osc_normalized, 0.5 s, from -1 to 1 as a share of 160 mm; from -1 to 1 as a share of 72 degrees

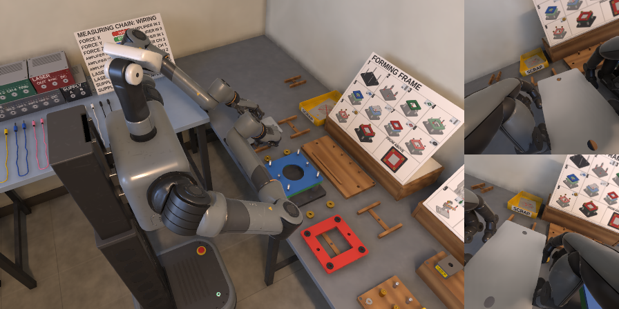R 493 138 91, 1 27 -96, 99 -12 -3, 14, tips 17 25 108, 26 68 109, 6 44 75, -13 40 67. L 487 254 96, 5 -26 -97, -98 -18 0, 13, tips 17 -26 107, 26 -67 109, 6 -44 75, -13 -40 67. Base. Camera 37 -649 1014, 25 63 -74, 92 -40 -3

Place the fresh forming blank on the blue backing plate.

[0.072, -0.671, 0.110, 0.000, 0.000, 0.000, 0.71, 0.000, 0.000, 0.000, 0.001, -0.008, 0.000, 0.000, 0.000, 0.000, 0.000, 0.000, 0.000, 0.083, -0.678, 0.108, -0.005, -0.001, 0.001, 0.71, 0.008, 0.005, 0.003, 0.000, 0.000, 0.000, 0.000, 0.000, 0.000, 0.000, 0.000, 0.000, 0.000, 0.000, 0.000]
